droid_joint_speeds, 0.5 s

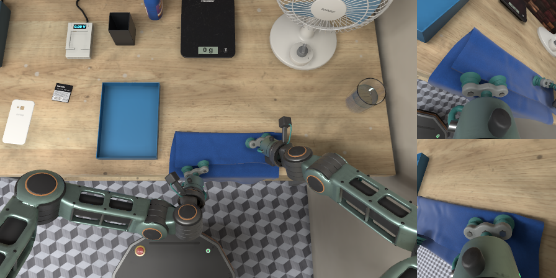R joints 73 62 67 103 11 9 97, 536 -287 887, 51 44 -74, 42 -88 -23, 40. L joints 55 0 68 94 -22 89 108, 455 -119 895, 80 -10 -59, 11 -95 30, 40. Torso joints 802. Camera 305 -145 1809, 24 -1 -97, 0 -100 1

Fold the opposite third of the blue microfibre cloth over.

[0.00, 0.00, 0.00, 0.00, 0.00, 0.00, 0.00, 0.00, 0.00, 0.00, 0.00, 0.00, 0.00, 0.00, 0.00, 0.00, 0.000]
